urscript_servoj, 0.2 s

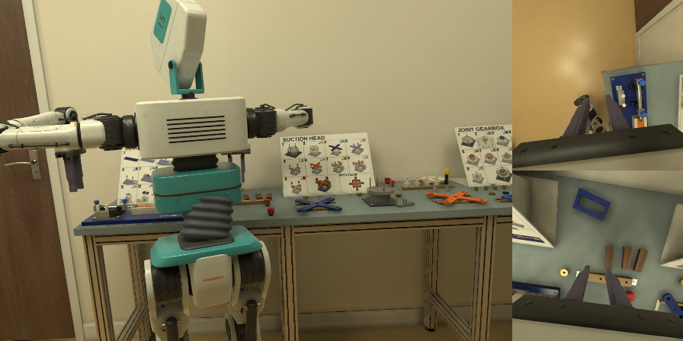R joints 90 53 -92 111 -91 88 -104, 432 -232 100, 1 1 -100, -31 -95 -1, 38. L joints 81 93 -70 126 -83 99 -74, 311 403 168, 0 0 -100, 95 -31 0, 38. Torso joints 365. Base. Camera -1137 151 434, 94 -28 -18, -30 -95 -5
servoj([1.5671, 0.9229, -1.6014, 1.9291, -1.5855, 1.5318, -1.8219]) # right
rq_move(179) # right
servoj([1.4206, 1.6223, -1.2141, 2.2014, -1.4402, 1.7288, -1.2994]) # left
rq_move(180) # left
set_torso([0.365])
set_base([0.000, 0.000, 0.0000])

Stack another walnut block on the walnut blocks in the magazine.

servoj([1.5152, 0.9631, -1.6259, 1.8900, -1.6355, 1.4850, -1.9850]) # right
servoj([1.4208, 1.6214, -1.2139, 2.2011, -1.4405, 1.7297, -1.2988]) # left
set_base([0.000, 0.000, 0.0002])
